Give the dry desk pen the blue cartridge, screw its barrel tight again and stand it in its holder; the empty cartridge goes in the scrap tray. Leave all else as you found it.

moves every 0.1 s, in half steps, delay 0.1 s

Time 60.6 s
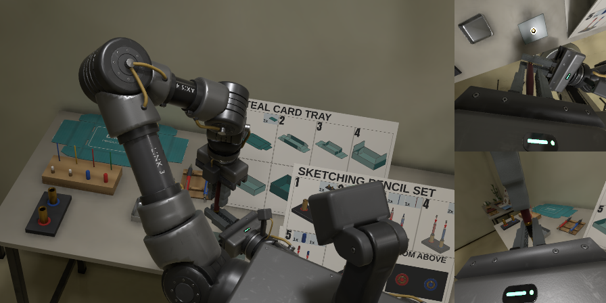C540 R509756501429500570570501571010e620771438 L513745497499600500567501425022e463646472

L502500500500568500500
L502500500500568500500
L500500500500568500500
L500500500500570500500
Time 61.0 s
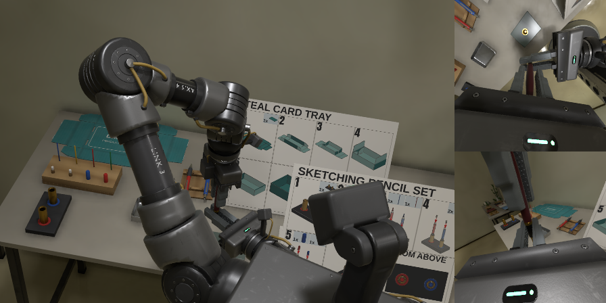C540 R509756501429500570570501571010e620771438 L514745497499600500526501403022e463646472

L500500498500568500500
L500500498500568500500
L500498500500568500500
L498500500500568500500
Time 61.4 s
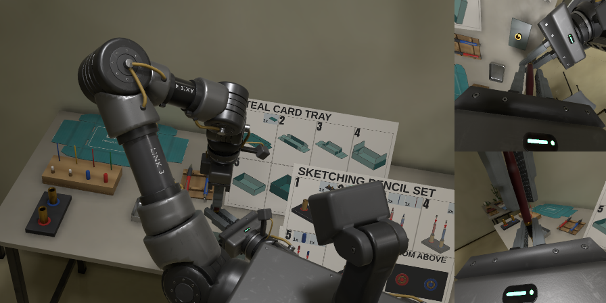C540 R509756501429500570570501571010e620771438 L513745497499600501480500402022e462647472

L498500500500568500500
L500500500500568500500
L502498500500568500500
L502500500500568500500
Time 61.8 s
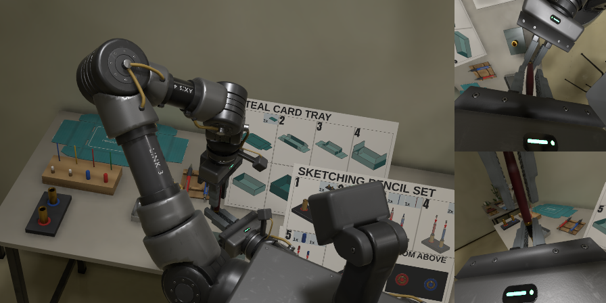C540 R509756501429500570570501571010e620771438 L513745497500600501438500422022e462647472

L500500500500568500500
L500500498500568500500
L500500498500568500500
L500500500500568500500
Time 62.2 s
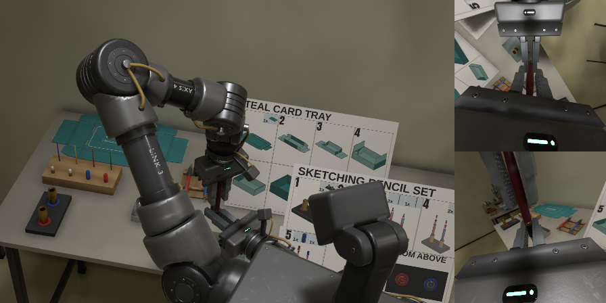C540 R509756501429500570570501571010e620771438 L513745497500600501407500463022e462647472

L500500500500568500500
L500498500500568500500
L500498500500568500500
L500498500500570500500
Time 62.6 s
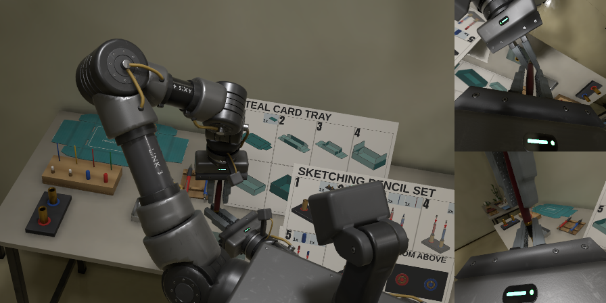C540 R509756501429500570570501571010e620771438 L513745497500600500400500503022e461647472

L502500500500568500500
L502500500500568500500
L500500500500568500500
L500500498500554500500
